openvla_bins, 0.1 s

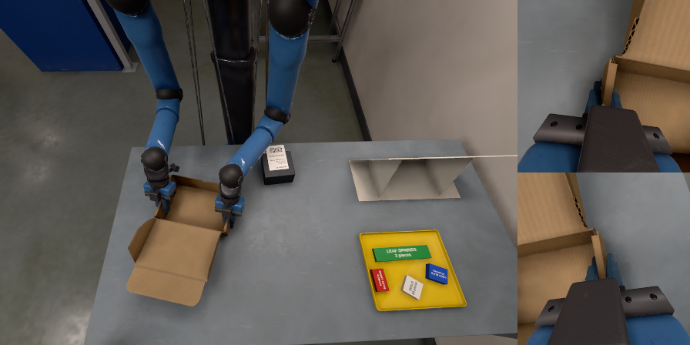R -354 135 889, -10 80 59, -98 -19 8, 14. L -110 187 880, -10 79 61, -98 -19 8, 13. Base. Camera 894, 2 -46 -89

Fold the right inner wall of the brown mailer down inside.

128 130 132 128 128 128 27 128 128 128 128 128 128 11 128 128 128
